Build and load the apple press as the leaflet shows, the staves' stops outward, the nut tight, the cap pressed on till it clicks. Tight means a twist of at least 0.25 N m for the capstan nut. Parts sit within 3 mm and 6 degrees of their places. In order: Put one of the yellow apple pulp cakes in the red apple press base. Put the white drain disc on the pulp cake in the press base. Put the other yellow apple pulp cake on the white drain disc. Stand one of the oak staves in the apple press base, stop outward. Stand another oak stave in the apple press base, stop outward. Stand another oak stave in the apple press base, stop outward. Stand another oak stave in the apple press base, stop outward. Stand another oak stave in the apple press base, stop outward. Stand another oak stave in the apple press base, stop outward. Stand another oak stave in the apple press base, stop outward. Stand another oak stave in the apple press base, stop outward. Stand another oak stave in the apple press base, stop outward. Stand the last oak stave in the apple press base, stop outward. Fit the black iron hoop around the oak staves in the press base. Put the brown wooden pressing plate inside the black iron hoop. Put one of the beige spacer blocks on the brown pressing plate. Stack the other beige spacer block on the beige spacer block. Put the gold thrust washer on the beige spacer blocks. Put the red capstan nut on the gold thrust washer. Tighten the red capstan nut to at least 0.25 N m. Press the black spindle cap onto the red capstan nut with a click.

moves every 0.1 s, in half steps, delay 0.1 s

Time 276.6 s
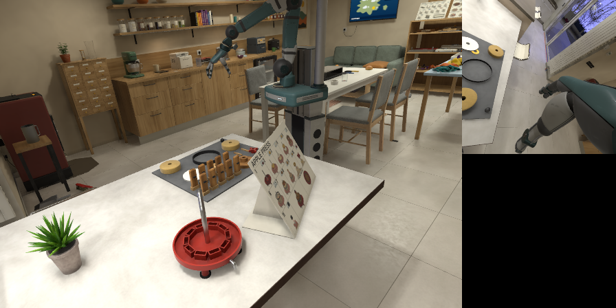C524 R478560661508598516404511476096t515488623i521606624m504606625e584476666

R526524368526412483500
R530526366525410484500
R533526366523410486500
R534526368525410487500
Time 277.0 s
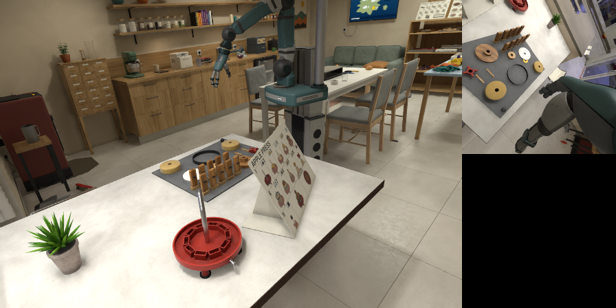C524 R483566634500591541445534424096t515488623i521606624m504606625e570475666

R536526366525408487500
R537528365523408489500
R539528366522408490500
R539528369521410489500
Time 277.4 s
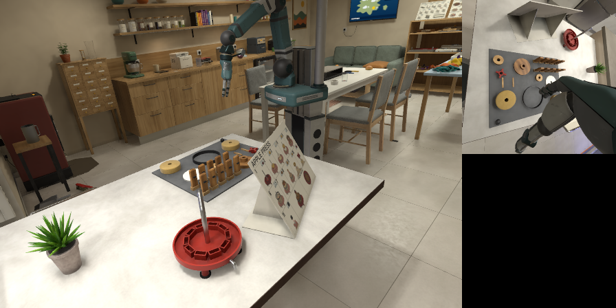C524 R487570611480585549498550413096t515488623i521606624m504606625e560475659

R537526370521412489500
R535526373521416489500
R532526382519422488500
R526524398515432489500
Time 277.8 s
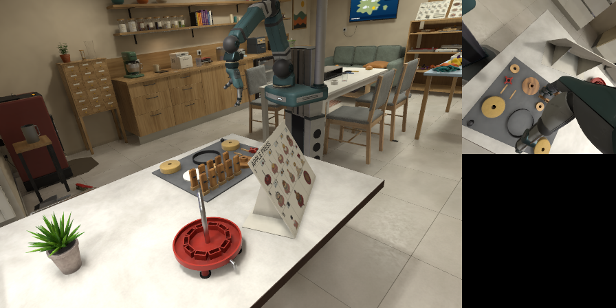C524 R495576581455580540557560443096t515488623i521606624m504606625e548483636

R520518417511444491500
R515512441508460494500
R509508463505474494500
R503504481503486497500
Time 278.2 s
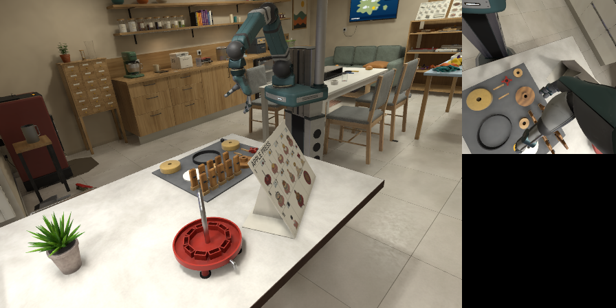C524 R498579566448580530575559471096t515488623i521606624m504606625e546488626

R501502493
hold
hold
hold
